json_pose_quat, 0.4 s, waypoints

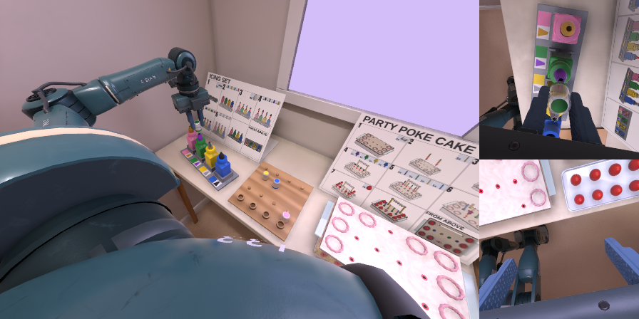R 300 -361 293, 0 0 -100, 0 -100 0, 110. L 398 492 192, 1 -1 -100, 97 -25 1, 25. Base. Head 38 46. Camera 92 50 533, 55 43 -72, 62 -79 0
{"right": {"position": [0.300, -0.361, 0.293], "rotation": [0.000, -1.000, 0.000, 0.000], "gripper": 0.110}, "left": {"position": [0.398, 0.492, 0.192], "rotation": [0.006, 0.790, 0.612, -0.002], "gripper": 0.025}, "base": [0.000, 0.000, 0.000], "head": [0.664, 0.804]}

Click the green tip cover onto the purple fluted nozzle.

{"left": {"position": [0.398, 0.493, 0.172], "rotation": [0.004, 0.790, 0.613, -0.001], "gripper": 0.017}, "head": [0.662, 0.804]}
